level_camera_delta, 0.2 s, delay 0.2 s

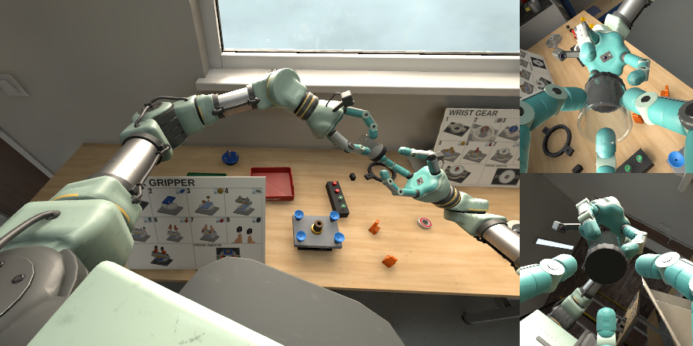R 317 360 349, -85 -41 33, -42 91 4, 55, tips 0 -36 146, 31 18 146, -31 18 146. L 247 325 374, 85 41 -33, -32 -9 -94, 36, tips 0 24 146, 22 -14 146, -23 -14 146. Base. Head 21 49. Camera 1522, 0 75 66, 100 0 0

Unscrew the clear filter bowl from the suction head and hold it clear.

R475487510500500500499t500500501i500500500m500500500 L500500500500500500485t500484493i481511491m520514490 B500500500
